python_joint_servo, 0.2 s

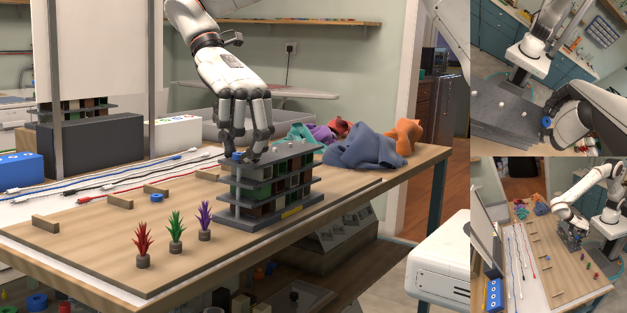R joints -16 31 79 -31 131 158, 519 174 1012, 1 1 -100, -98 18 0, 34, tips 21 38 177, 34 94 178, 9 94 177, -14 58 92, -30 56 82. Torso joints 499. Base. Camera -74 975 1233, 59 -78 -23, -79 -61 3
arm.servo_j([-0.277, 0.534, 1.374, -0.545, 2.279, 2.751])
arm.gripper.move(0.034)
arm.move_thumb(0.021, 0.038, 0.177)
arm.move_index(0.034, 0.094, 0.178)
arm.move_middle(0.009, 0.094, 0.177)
arm.move_ring(-0.014, 0.058, 0.092)
arm.move_little(-0.030, 0.056, 0.082)
torso.move(0.499)
base.move(0.000, 0.000, 0.000)

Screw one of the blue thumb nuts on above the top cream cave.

arm.servo_j([-0.365, 0.556, 1.341, -0.811, 2.391, 2.387])
arm.move_thumb(0.021, 0.038, 0.176)
arm.move_ring(-0.014, 0.058, 0.094)
arm.move_little(-0.030, 0.056, 0.084)
